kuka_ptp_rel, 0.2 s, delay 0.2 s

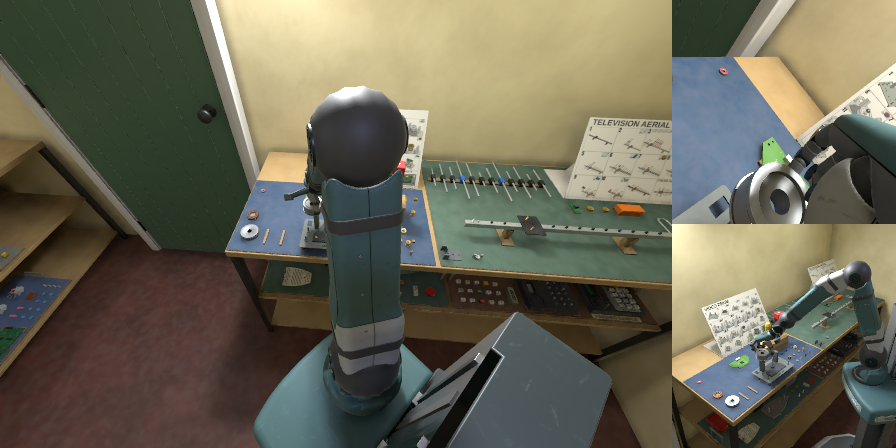R joints 31 14 125 3 0, 494 -242 139, 2 -1 -100, 86 -52 2, 37, tips 15 11 115, 16 81 114, 7 45 63. Torso joints 571. Base. Head -43 49. Camera -3 120 735, 49 -45 -75, -68 -73 0

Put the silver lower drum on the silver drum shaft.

PTP_REL {A1 1.54, A2 2.13, A3 2.06, A4 -4.06, A5 -0.18}
GRIP(21.2)
